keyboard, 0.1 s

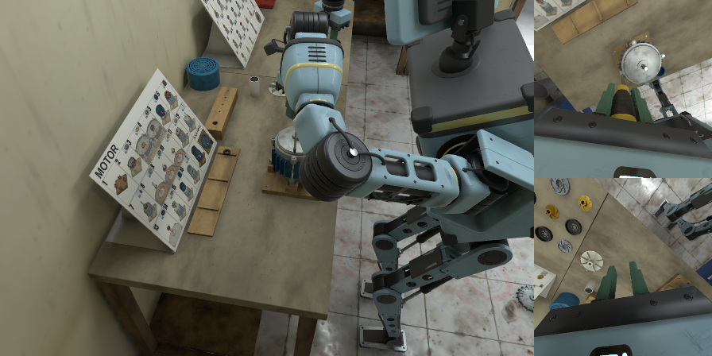R 198 694 1213, 0 100 0, 64 0 -77, 24. L 73 625 791, -6 100 4, 73 1 68, 29. Base. Camera 927, 0 74 67, 100 -1 0

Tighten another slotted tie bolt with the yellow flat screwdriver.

L> r1 q11 x29
